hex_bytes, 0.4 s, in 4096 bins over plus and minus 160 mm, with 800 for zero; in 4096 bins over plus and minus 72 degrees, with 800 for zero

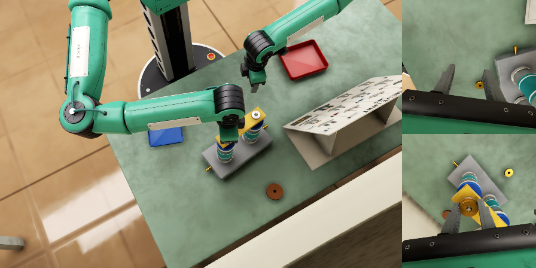R 34 907 345, 0 100 0, -6 0 100, 31. L 133 1013 579, 0 100 0, 16 0 -99, 50. Base. Camera 1155, -4 93 36, 100 5 0

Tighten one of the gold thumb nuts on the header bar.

7FB7FC8007FE801980C5F8008008008008008008BE800800800
